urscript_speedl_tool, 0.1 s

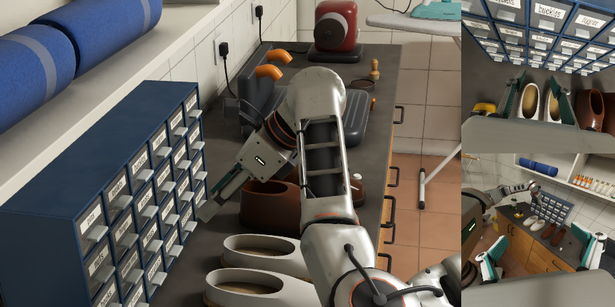R 672 319 1104, -92 26 -30, -38 -43 82, 144. L -58 536 892, -63 75 22, 32 -1 95, 62. Camera 749, -3 45 89, 100 6 0

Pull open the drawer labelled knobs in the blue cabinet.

speedl(in_tool([0.000, 0.000, 0.000, 0.00, 0.00, 0.00]), a=5) # right
rq_move(0) # right
speedl(in_tool([0.001, 0.001, 0.021, 0.10, 0.01, -0.01]), a=5) # left
rq_move(145) # left
